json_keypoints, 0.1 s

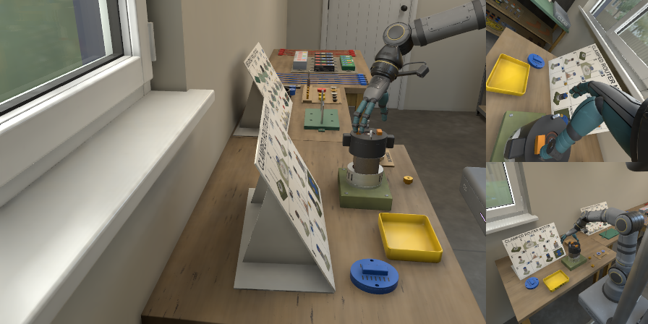R 443 41 209, 1 0 -100, 57 82 0, 81, tips 13 -18 99, 18 97 100, 3 97 101. Base. Camera 572 1120 575, 16 -90 -40, -99 -17 -1
{"arm": {"points": [442.8, 40.8, 329.3, 414.6, -0.3, 209.1, 472.3, 82.2, 209.5], "thumb": [12.9, -18.4, 98.7], "index": [17.7, 96.6, 99.8], "middle": [3.5, 97.3, 101.3]}, "base": [0.0, 0.0, 0.000]}

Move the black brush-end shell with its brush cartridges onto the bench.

{"arm": {"points": [443.6, 5.5, 312.8, 410.0, -31.9, 192.8, 477.4, 42.8, 192.8], "thumb": [12.8, -18.6, 99.3], "index": [17.6, 96.7, 99.7], "middle": [3.5, 97.5, 101.3]}, "base": [0.0, -0.1, -0.001]}
